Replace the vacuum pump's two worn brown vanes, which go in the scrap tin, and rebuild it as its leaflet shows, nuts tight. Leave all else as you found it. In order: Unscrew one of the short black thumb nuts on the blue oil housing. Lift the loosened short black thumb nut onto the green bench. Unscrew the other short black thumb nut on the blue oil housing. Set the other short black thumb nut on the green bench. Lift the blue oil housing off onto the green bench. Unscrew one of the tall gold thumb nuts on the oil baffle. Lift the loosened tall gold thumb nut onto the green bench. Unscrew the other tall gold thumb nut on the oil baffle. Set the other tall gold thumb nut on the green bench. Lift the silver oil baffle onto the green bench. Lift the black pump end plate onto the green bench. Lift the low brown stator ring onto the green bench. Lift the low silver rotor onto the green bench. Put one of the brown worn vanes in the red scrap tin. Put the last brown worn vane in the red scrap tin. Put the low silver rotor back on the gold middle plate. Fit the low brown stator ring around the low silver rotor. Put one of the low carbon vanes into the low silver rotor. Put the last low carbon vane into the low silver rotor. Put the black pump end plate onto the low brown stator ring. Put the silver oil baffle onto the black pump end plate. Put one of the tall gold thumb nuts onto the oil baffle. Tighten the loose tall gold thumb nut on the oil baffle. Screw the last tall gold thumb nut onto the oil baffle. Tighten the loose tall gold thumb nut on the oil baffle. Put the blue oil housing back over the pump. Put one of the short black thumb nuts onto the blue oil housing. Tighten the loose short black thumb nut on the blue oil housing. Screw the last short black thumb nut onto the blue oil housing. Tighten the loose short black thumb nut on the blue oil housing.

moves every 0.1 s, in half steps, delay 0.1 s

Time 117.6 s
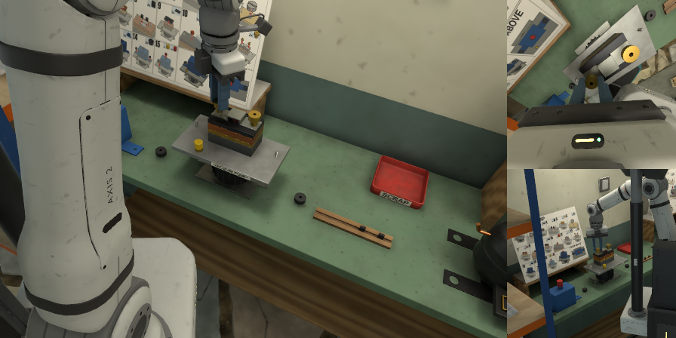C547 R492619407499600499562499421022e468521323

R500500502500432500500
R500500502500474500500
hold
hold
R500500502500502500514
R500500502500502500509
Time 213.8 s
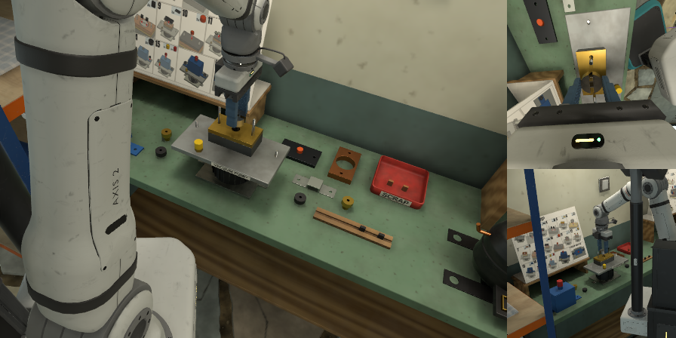C547 R503625402498600501460500409039e471521323

hold
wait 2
R500502500500498500500
R500504500
R500504500
R500502498
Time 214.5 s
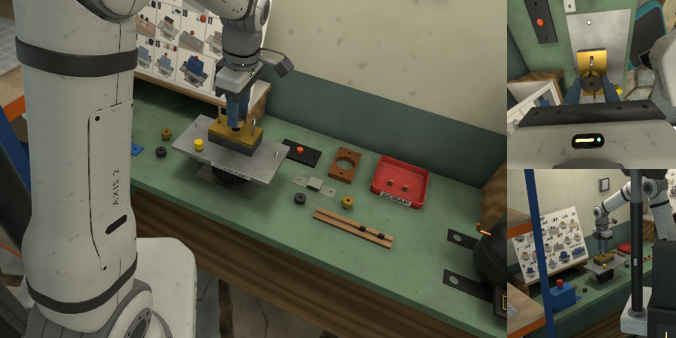C547 R503625402498600501460500408039e471521324

R502500500
hold
R498500500
R495500497
R500500498
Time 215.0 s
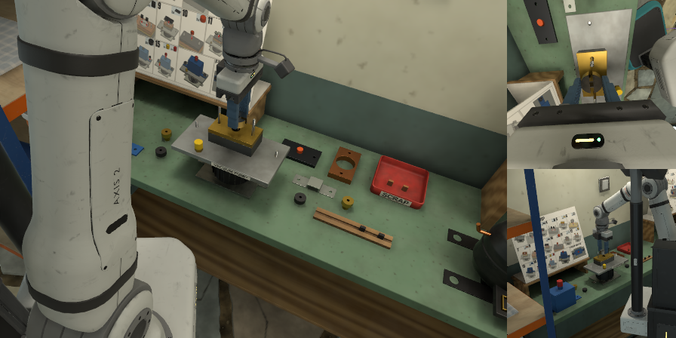C547 R503626402498600501460500408039e471521324

hold
R500500502
R497500503
R498500499
R501500496
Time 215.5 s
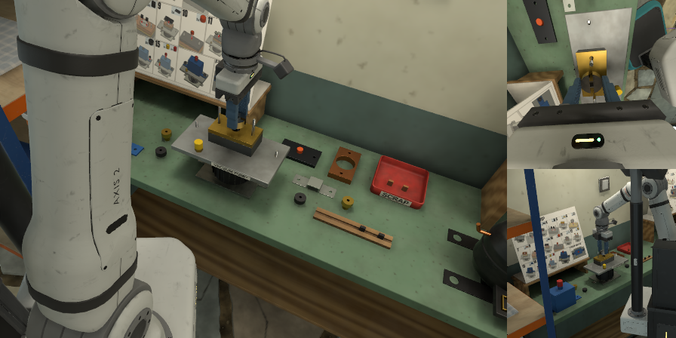C547 R503626402499600501460500408039e471521324

R504500499
R505500503
R503504503
R500510500
R500514500500498498500
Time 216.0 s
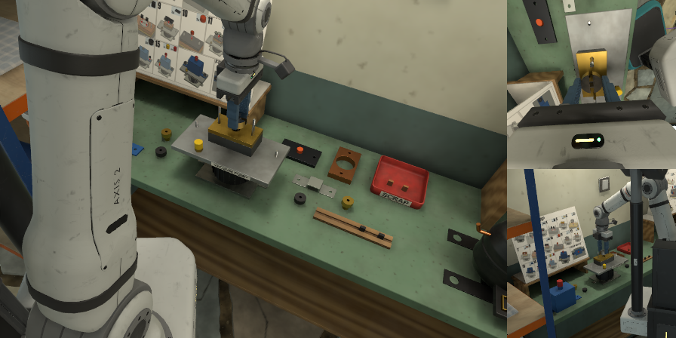C547 R504626402498600501460500408039e472522324

R500516500
R500510500
R500510498
hold
R501502498
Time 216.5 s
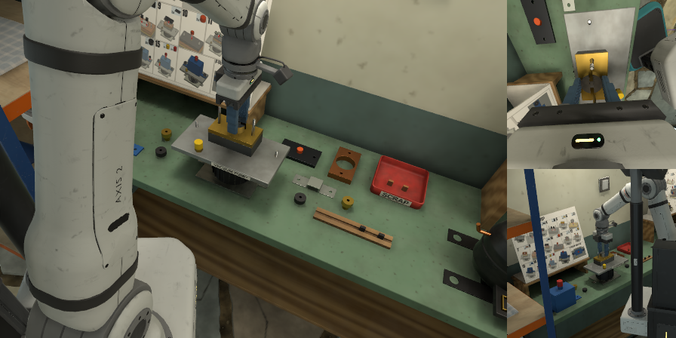C547 R504630402499600500461500408039e472522326

hold
hold
R500498500
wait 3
R500500500500500500514
R500500500500500500512
hold
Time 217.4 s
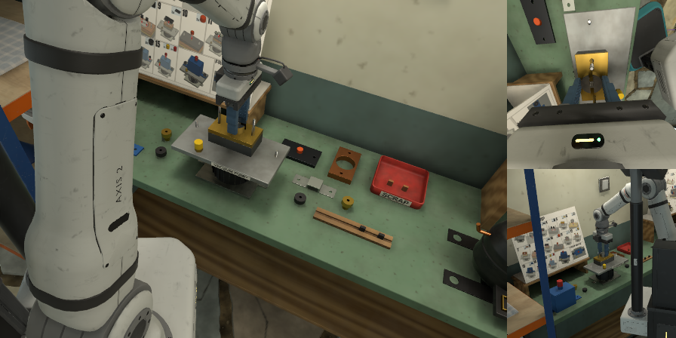C547 R504630402499600500461500408041e472522326

hold
hold
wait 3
R500484498
R501466498500502500505
R508448500500508500500
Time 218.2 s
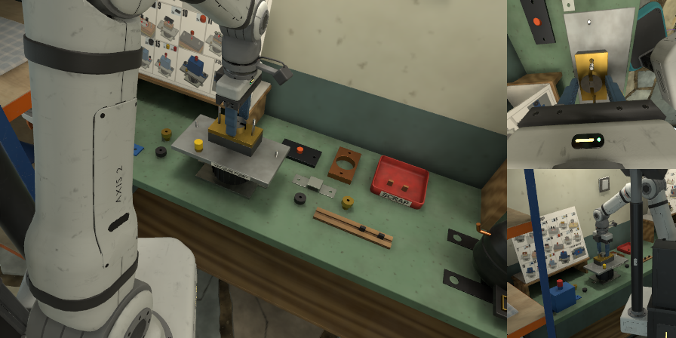C547 R503628401499600500461500408051e472522325

R522442505500516500506
R545450507500530500500
R568466507500544500504
R592492512500560500500
R607512516500572500504
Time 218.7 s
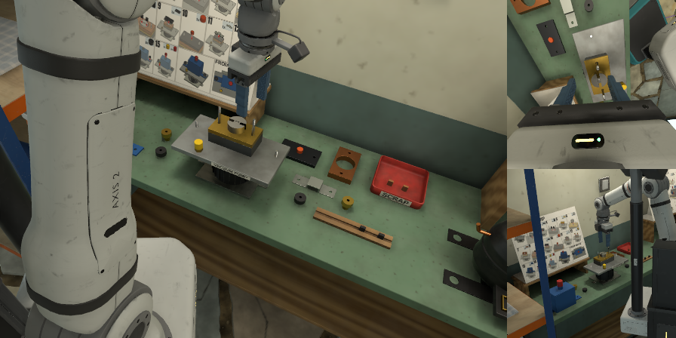C547 R512616402499600501442500418061e473521323

R616532518500576500500
R618544517500576500504
R617556515500576500500
R617566513500574500503
R609574513500570498500
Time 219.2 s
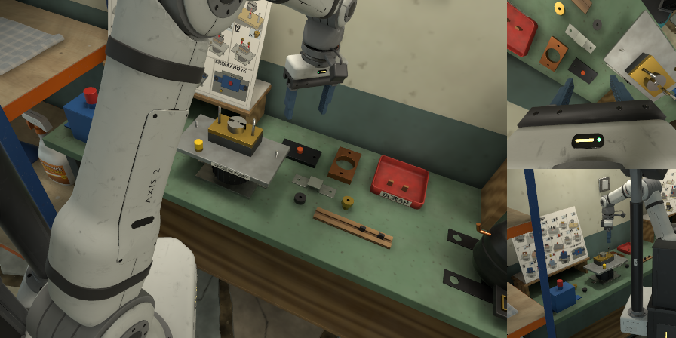C547 R542624404499600501404499473069e489530335

R599582514500566498500
R588588513501560498500
R579590509501552498500
R555584505500536498500
R532574502500522500500
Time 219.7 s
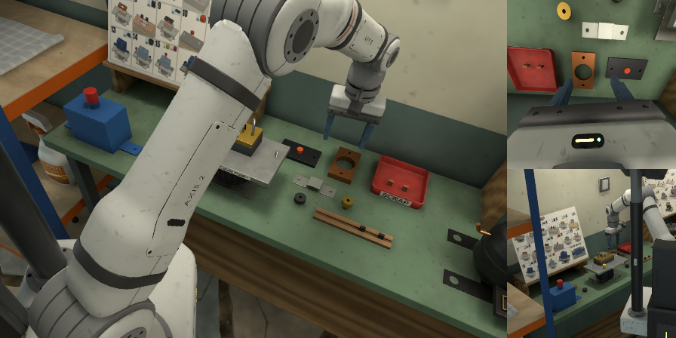C547 R566646406500600501405499530072e508546347

R511552501
R502530500
R498512499501500498500
hold
hold
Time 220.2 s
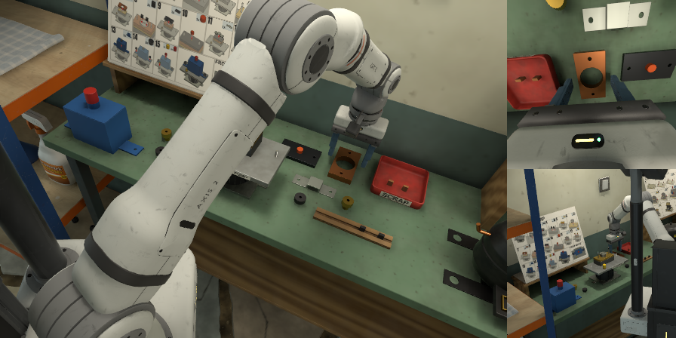C547 R570658407500600502408499540072e513552350

hold
hold
R500514502
R500528502
R500530502
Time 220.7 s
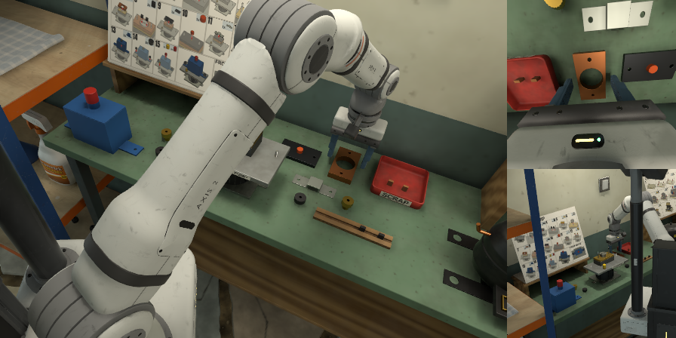C547 R570660407500600502408500540072e513552350

R500520500
R500510500
R500504500
hold
R500498500500500500476
hold
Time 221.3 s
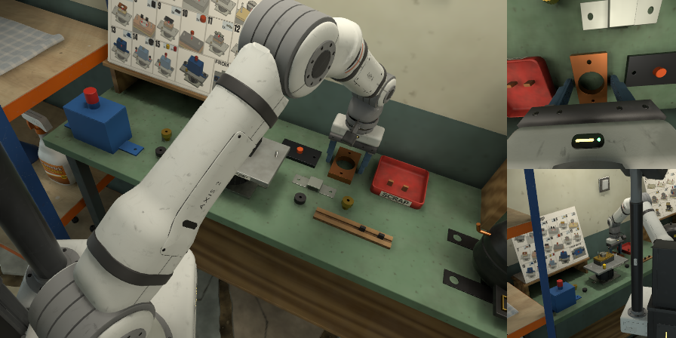C547 R570664407500600502408500540072e514555352

R500500500
hold
hold
hold
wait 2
R496482499500498500500
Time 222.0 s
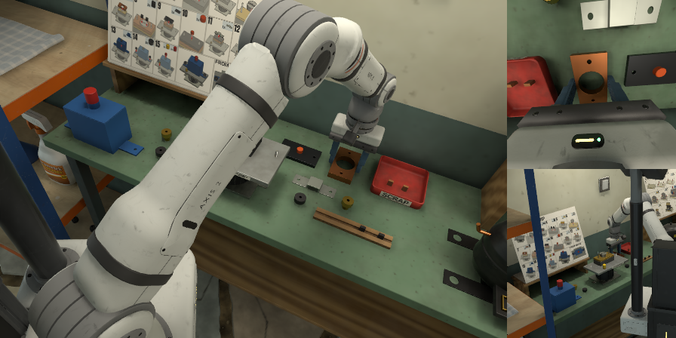C547 R570664407500600502408500540058e514555352

R489462499500494500500
R472434497500484500500
R453418493500472500500
R434406492500458500500
R418404488500448500500
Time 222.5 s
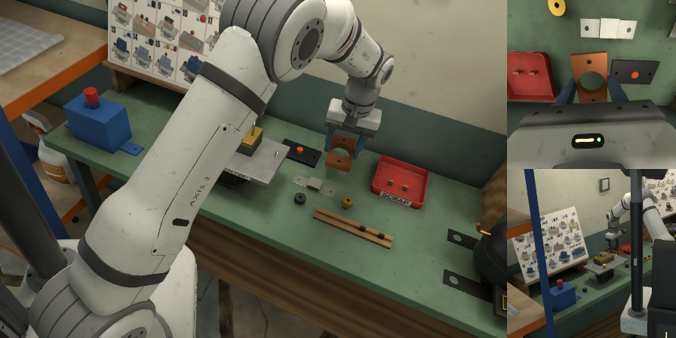C547 R563650406500600502403500525058e509547348

R410408486500442500500
R405412485498438500500
R402420488498434500500
R400428488500434500500
R396430487500432500500
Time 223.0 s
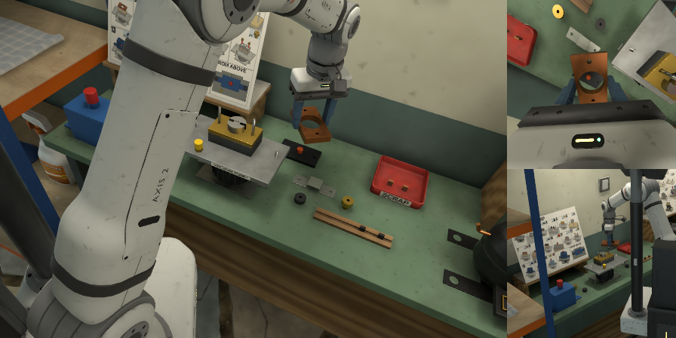C547 R540628404500600501405500470058e491531337

R394430488500430500500
R390434489499428502500
R390442489499430502500
R402462490500440500500
R421482489500452500500
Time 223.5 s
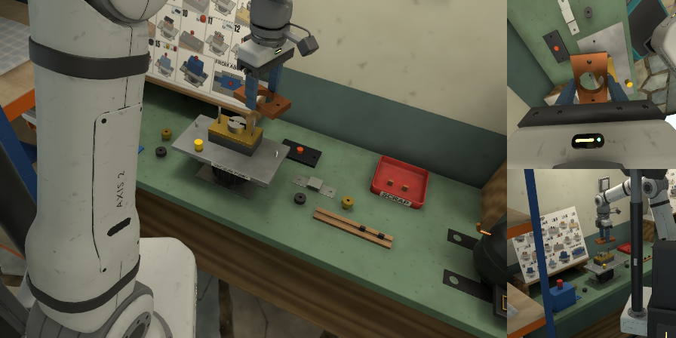C547 R512612402499600500441500419058e474522324

R449508493500466502500
R472526495500480502500
R489532497
R496524499500498500500
R500512500
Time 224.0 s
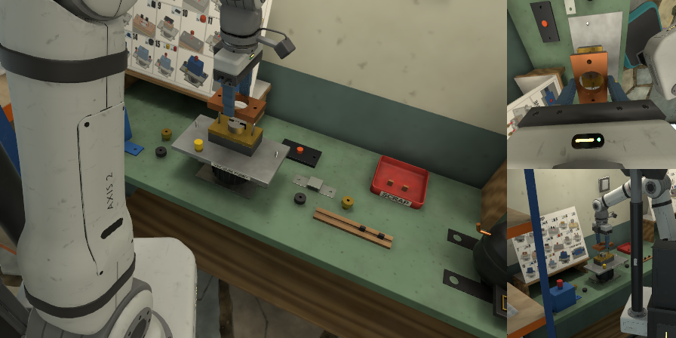C547 R502617401498600500459500409058e470520320

hold
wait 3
R500498498
R499502496
R500504498
R502506500
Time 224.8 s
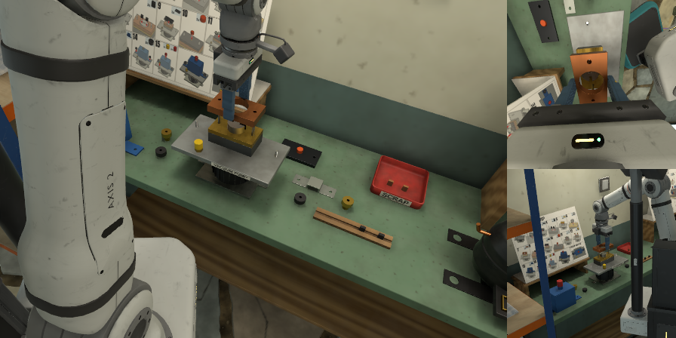C547 R502619401498600500460500409058e470520320

R502506500
R500506500
R498506500
R498506500
R500506500
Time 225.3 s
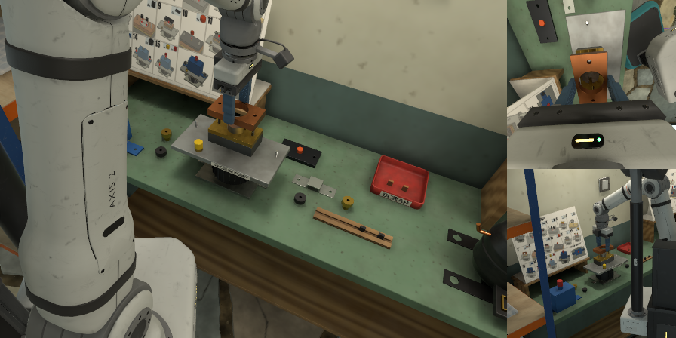C547 R503621401498600500460500409058e470521321

R500508500
R500506500
R500502502
hold
R497496497
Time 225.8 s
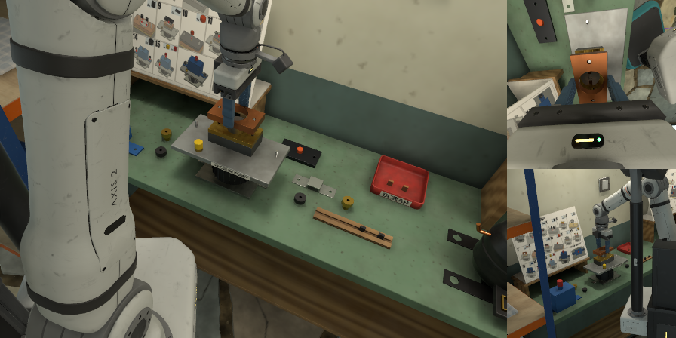C547 R503623401498600500460500408058e471521323

R497496495
R501496498
R504496499
R502498501
R497498503
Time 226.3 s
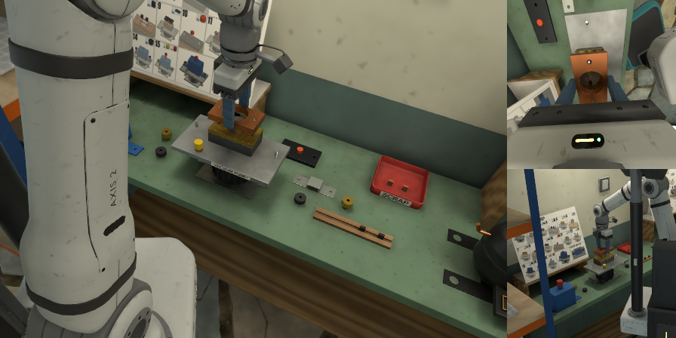C547 R503623401498600500460500409058e471521322

R492498502
R495496497
R499494494
R502494493
R503496497
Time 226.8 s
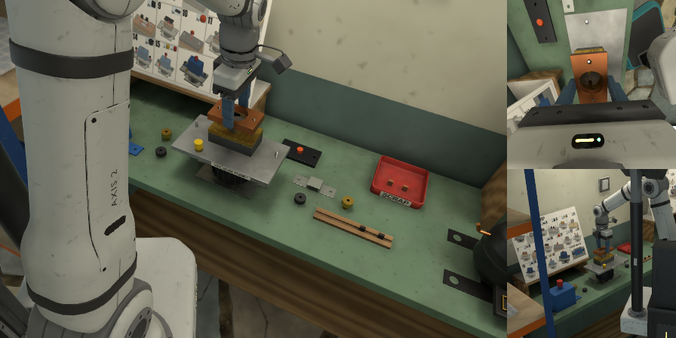C547 R502623401499600501460500408058e470521322

R502496501
R503498503
R500502502
R500504498
R500506498
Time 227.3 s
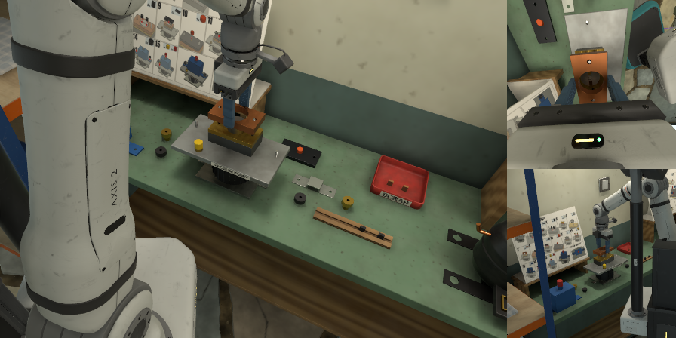C547 R503624401498600500460499408058e471521323

R500506498
R500508498
R500508498
R500508498
R500508498
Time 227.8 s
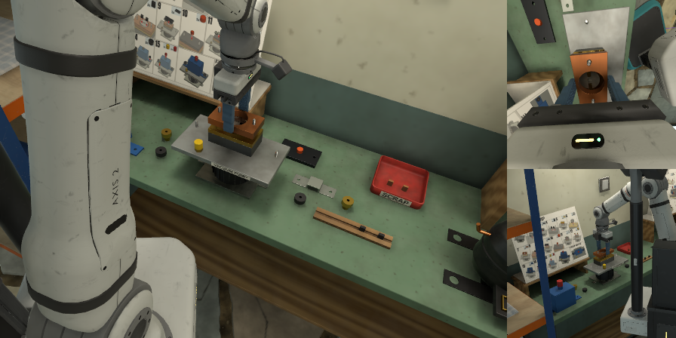C547 R503626401498600501460500408058e471521323

R500508498
R500508498
R500508498
R500508498
R500506498
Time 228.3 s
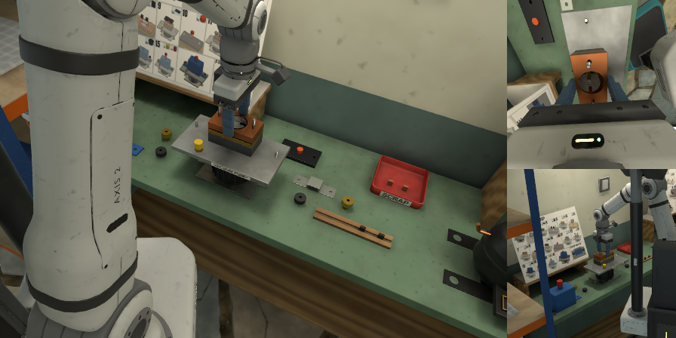C547 R503629401498600501460500408058e471522325

hold
hold
R500496500
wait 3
R500500500500500500514
R500500500500500500511
hold
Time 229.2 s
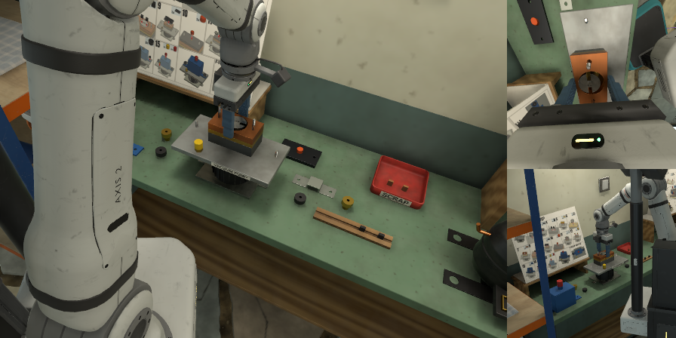C547 R503630401498600500460500409058e472522325

hold
hold
hold
R498484500
R500468498
R507452494500500500503
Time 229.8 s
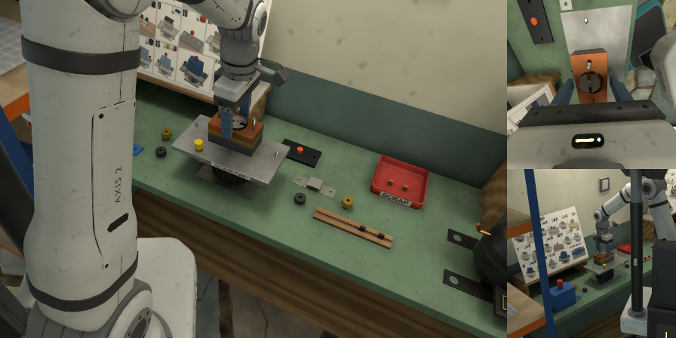C547 R503629401498600500460500409069e471522325

R520442489500500500488
R540444477
R559456464500500500476
R583476454
R600494448498500500486
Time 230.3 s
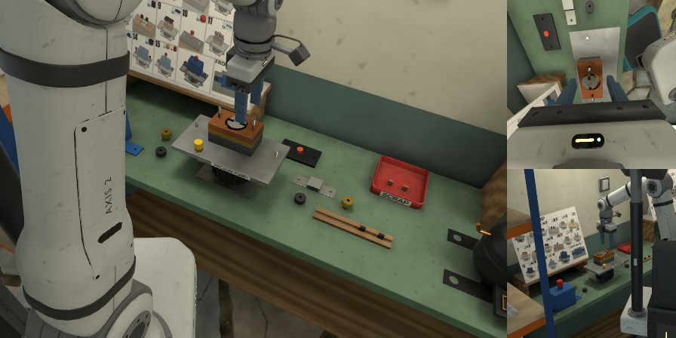C547 R510616396498600501460500408053e471520317

R607510444
R607522444500500498493
R607534442
R604544440500500498492
R601552443
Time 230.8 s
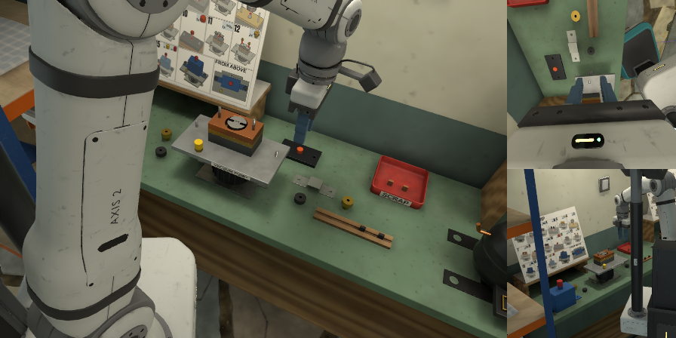C547 R537619382498600501460500408032e479521316

R596560447500500498496
R590568448
R586576449
R577584455
R565588465
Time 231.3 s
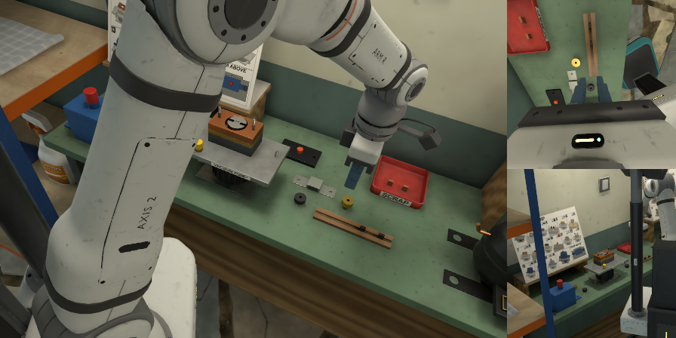C547 R562635367498600501460500408020e495526320

R542584479
R520572491
R503550497
R498530499
hold
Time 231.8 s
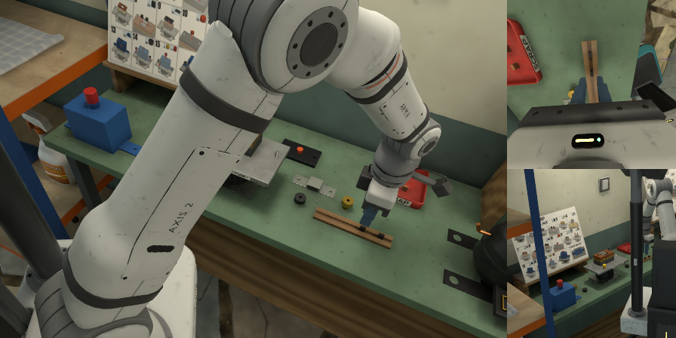C547 R572654362498600500460500408020e508534324

R498504500
hold
hold
hold
R501514498
R503528497
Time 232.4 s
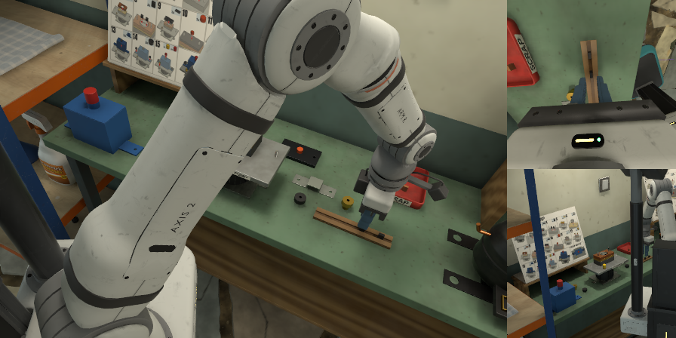C547 R572656362499600500460500408020e509534324

R503528497
R502516500
R500508500
hold
hold
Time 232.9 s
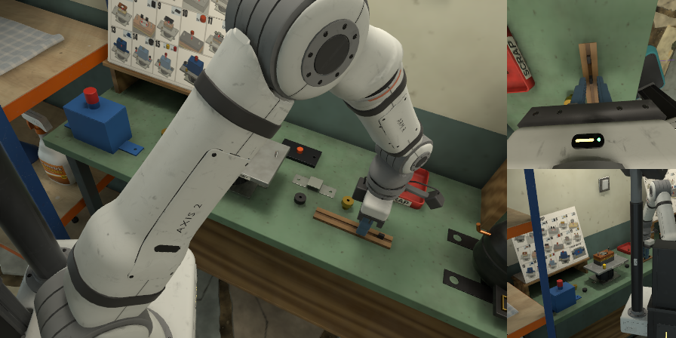C547 R572661361499600500460500408020e512537326

R500498500500500500480
hold
hold
hold
hold
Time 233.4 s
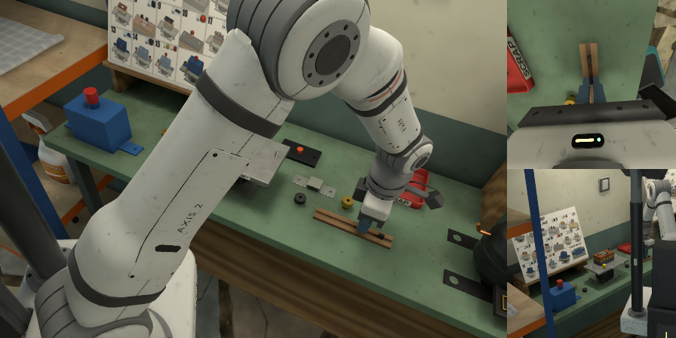C547 R572661362499600500460500408005e512537326

hold
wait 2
R500482500
R499462502
R484438510
R466424521
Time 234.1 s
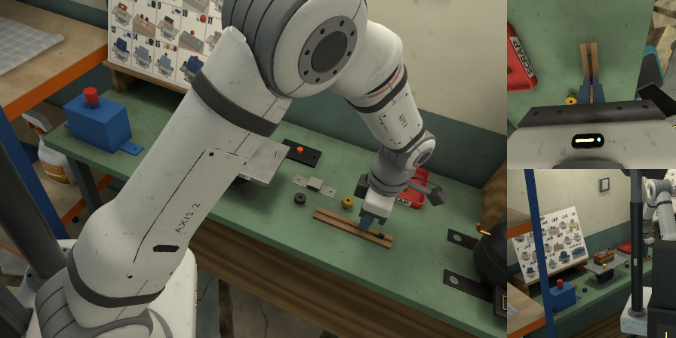C547 R572657362499600500460500408005e510535325

R444414531
R427410539
R416412550
R408420559
R402432560
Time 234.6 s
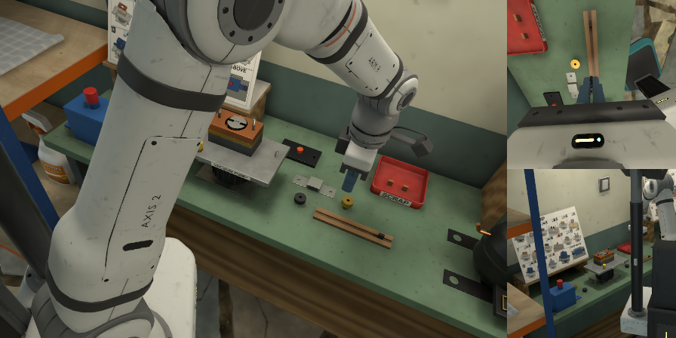C547 R557635371499600500460500408005e493525321

R399440557
R396446555
R393450556
R390460561
R390470563
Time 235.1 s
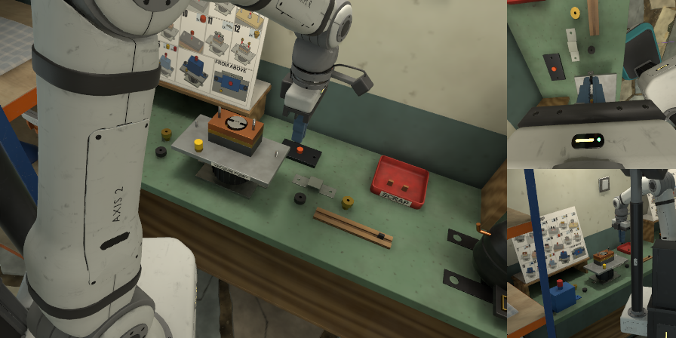C547 R530619386499600500460500408005e477520317

R401482558
R417496548
R444520533
R470536520
R490538509
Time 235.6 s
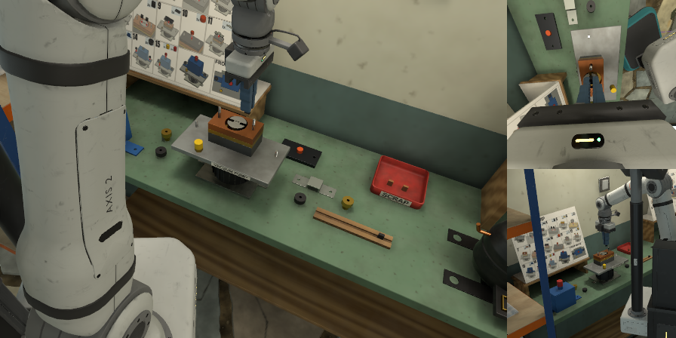C547 R507616399499600500460500408005e471520319

R499528502
R502518500
hold
hold
R500500500
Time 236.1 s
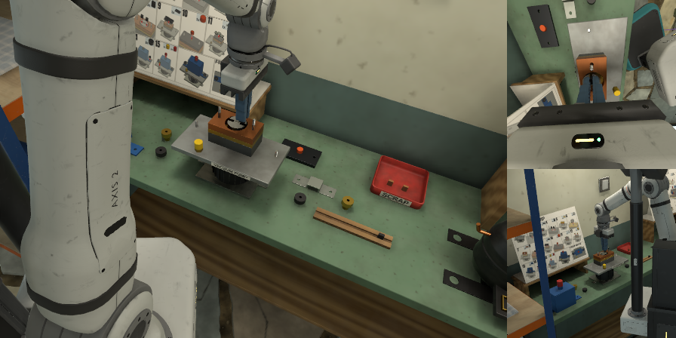C547 R506623400499600500460500408005e471521322

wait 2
R500502500
R501504498
R503506497
R502506500
hold
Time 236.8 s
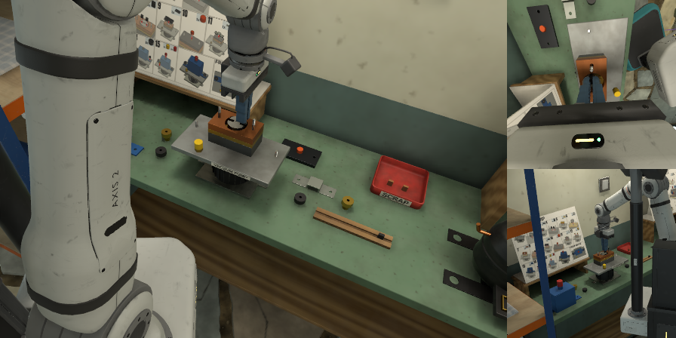C547 R506624400499600500460500408005e472521323

R500502502
hold
R500500498
R500500498
R502500501
hold
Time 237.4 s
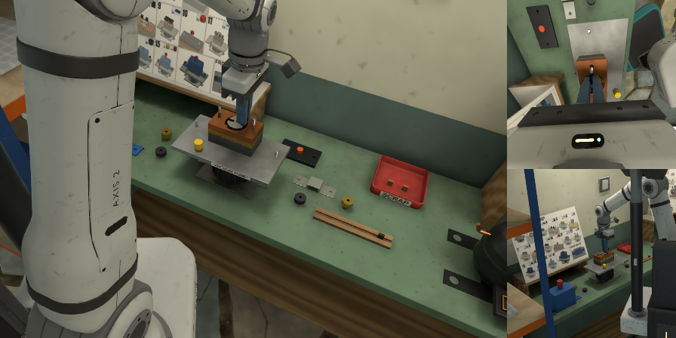C547 R506625400499600500460500408005e472521323

R500502498
hold
R500502500
R501502504
R500504502
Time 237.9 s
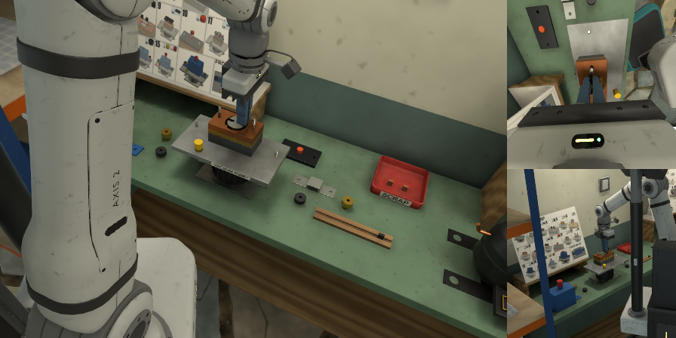C547 R506625400499600500460500408005e472521323

R498504500
R498506500
R498506500
R498506499
hold
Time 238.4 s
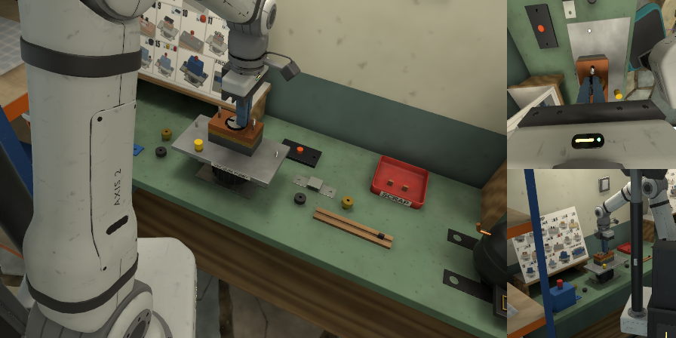C547 R506626400499600500460500408005e472521324

hold
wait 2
R500500500500500500515
R500500500500500500512
hold
hold
